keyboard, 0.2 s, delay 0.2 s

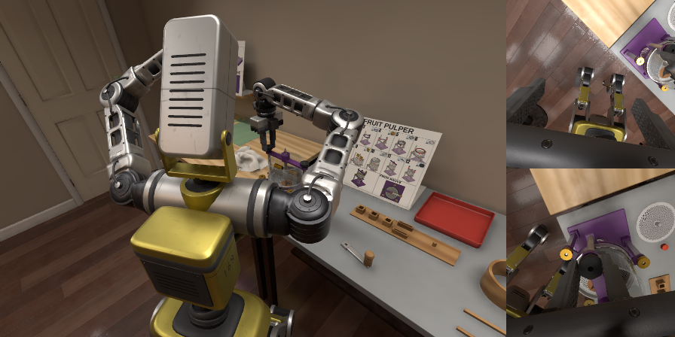R 15 432 824, 0 100 0, 80 0 60, 28. L -175 267 809, 0 100 0, 95 0 -31, 110. Base. Camera 704, -5 54 84, 100 10 0

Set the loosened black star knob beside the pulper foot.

R> r5 x28
